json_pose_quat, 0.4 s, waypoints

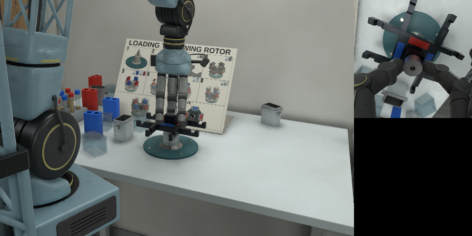R 534 67 134, 0 0 -100, -77 -64 0, 27, tips 0 -26 176, 30 98 175, 0 23 178, -30 96 176. Base. Camera -278 -663 514, 70 61 -36, 67 -74 3
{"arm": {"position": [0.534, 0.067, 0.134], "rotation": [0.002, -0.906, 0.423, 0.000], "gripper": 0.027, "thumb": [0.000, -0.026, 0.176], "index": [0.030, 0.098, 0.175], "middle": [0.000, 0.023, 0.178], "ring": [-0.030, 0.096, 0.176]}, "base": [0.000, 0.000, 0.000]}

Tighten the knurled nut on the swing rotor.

{"arm": {"rotation": [0.002, -0.907, 0.422, 0.000], "gripper": 0.039, "thumb": [0.000, -0.034, 0.176], "index": [0.030, 0.106, 0.171], "middle": [0.000, 0.030, 0.178], "ring": [-0.030, 0.104, 0.172]}}
